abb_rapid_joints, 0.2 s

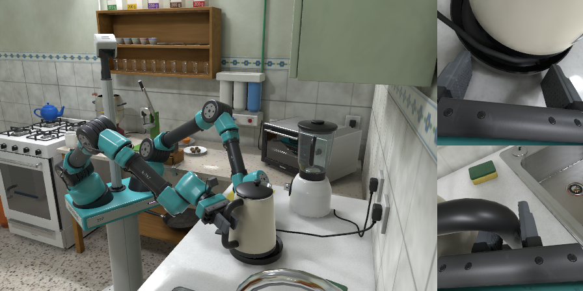R joints -11 54 79 -147 28 -48, 902 -29 154, 95 4 -32, 6 -100 3, 24. L joints 5 48 94 -92 -24 -137, 818 178 25, 58 -58 -57, -70 -71 0, 94. Camera 1522 -587 667, -73 61 -31, 64 77 1
T_ROB_R: MoveAbsJ [-11.3,54.1,78.5,-146.8,27.6,-47.9], vmax, fine, tool0;
T_ROB_R: g_MoveTo 23.7;
T_ROB_L: MoveAbsJ [5.2,48.0,94.2,-91.9,-23.6,-137.2], vmax, fine, tool0;
T_ROB_L: g_MoveTo 93.7;

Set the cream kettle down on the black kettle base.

T_ROB_R: MoveAbsJ [-12.1,53.8,78.6,-143.6,27.9,-47.8], vmax, fine, tool0;
T_ROB_R: g_MoveTo 0.2;
T_ROB_L: MoveAbsJ [4.7,47.9,94.7,-89.2,-22.7,-138.9], vmax, fine, tool0;
